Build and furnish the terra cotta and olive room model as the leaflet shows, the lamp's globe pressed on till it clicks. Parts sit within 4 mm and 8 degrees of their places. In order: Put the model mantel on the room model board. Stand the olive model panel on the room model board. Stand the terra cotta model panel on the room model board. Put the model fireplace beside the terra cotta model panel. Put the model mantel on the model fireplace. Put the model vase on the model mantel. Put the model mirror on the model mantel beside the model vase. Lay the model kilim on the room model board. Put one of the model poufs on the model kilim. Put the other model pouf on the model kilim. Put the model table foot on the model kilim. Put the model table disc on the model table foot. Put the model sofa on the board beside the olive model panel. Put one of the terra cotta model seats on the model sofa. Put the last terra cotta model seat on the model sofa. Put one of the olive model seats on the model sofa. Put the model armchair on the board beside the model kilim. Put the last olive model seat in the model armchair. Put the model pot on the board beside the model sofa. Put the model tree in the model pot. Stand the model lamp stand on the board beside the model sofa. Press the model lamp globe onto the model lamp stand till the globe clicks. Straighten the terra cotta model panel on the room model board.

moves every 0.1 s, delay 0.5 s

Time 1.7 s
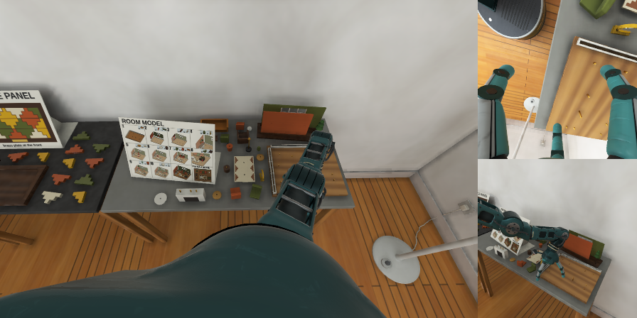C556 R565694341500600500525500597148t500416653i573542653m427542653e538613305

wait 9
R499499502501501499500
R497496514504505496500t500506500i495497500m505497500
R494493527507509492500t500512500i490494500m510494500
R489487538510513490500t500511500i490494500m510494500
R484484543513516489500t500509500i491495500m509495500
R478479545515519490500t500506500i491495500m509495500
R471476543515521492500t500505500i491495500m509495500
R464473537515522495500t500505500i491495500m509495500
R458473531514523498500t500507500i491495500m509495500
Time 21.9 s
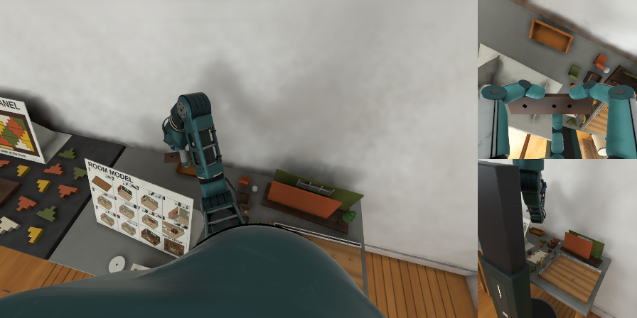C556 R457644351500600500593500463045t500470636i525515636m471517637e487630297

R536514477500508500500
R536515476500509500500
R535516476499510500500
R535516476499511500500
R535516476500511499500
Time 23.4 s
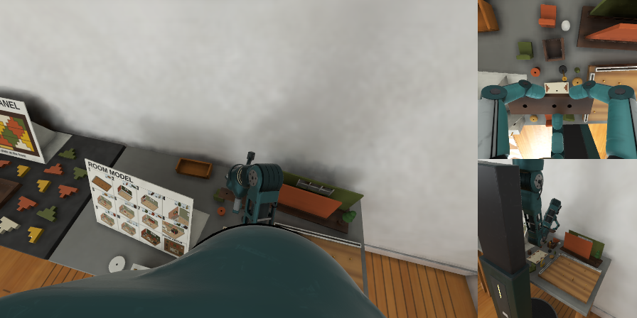C556 R507665318499600500565501424045t500470636i525514636m471517637e505649253

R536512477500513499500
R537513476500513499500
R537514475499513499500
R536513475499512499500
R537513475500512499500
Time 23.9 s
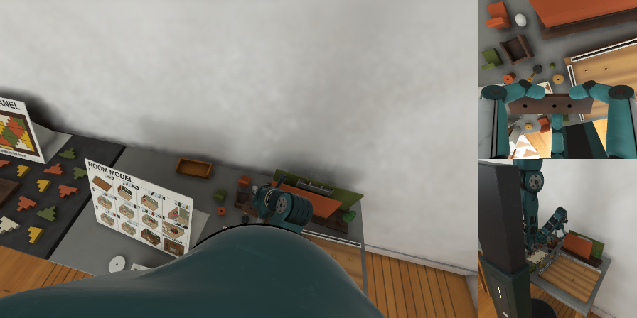C556 R526672304499600500544501410045t500470636i525514636m471517637e500649243

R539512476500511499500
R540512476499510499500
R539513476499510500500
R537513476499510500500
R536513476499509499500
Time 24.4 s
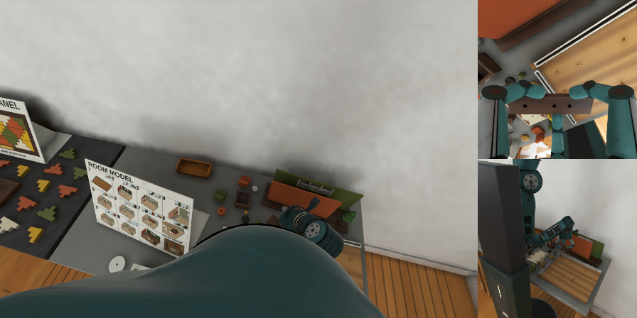C556 R545679291499600501521501402045t500470636i525514636m471517637e498649243

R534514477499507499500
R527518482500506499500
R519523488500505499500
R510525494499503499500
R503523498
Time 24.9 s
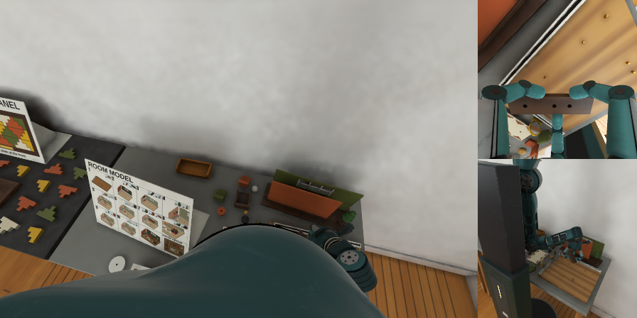C556 R566687277499600501501501400045t500470636i525514636m471517637e506649246

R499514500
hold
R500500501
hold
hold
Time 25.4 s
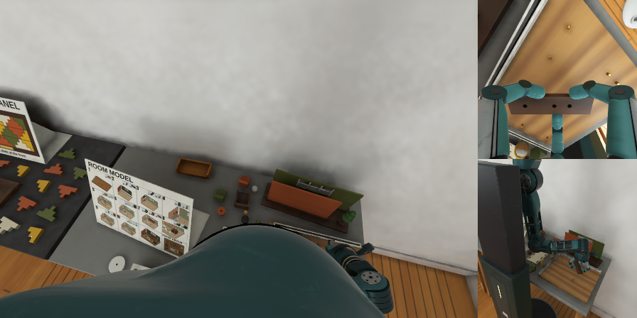C556 R577698270500600500492500400045t500470636i525514636m471517637e510649246

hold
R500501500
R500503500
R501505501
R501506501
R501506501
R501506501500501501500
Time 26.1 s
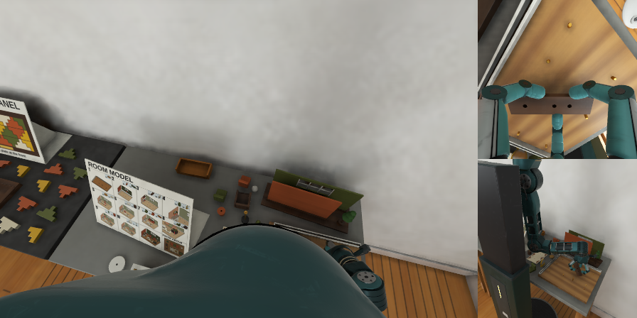C556 R577701270500600500492500400045t500470636i525514636m471517637e510649246

R501505501
R500505500500500500500
R500506500
R500506500
R500506500
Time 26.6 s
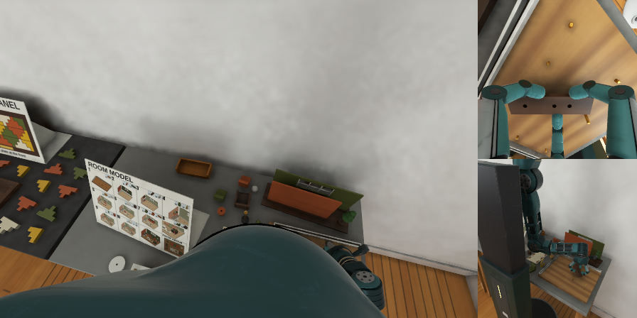C556 R577704270500600500492500400045t500470636i525514636m471517637e510649246

R500506499
R500505499
R500505500
R499504501
R500500500
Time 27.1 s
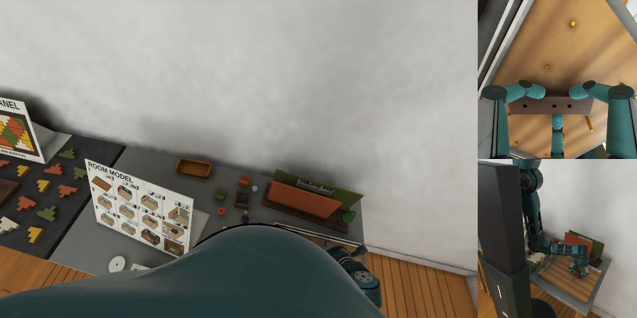C556 R577707271500600500492500400045t500470636i525514636m471517637e511649246

hold
hold
hold
hold
hold
